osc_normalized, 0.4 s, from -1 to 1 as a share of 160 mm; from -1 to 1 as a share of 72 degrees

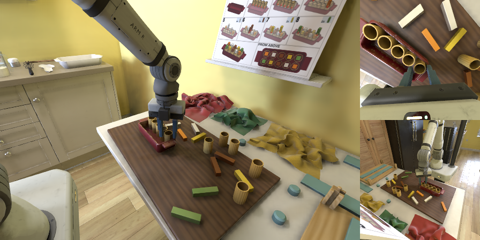R 487 116 71, 0 0 -100, 76 -64 0, 36. Camera 285 -316 404, 43 75 -51, 87 -49 1

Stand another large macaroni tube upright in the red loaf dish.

[0.011, -0.010, 0.103, 0.000, 0.000, 0.000, 0.36]
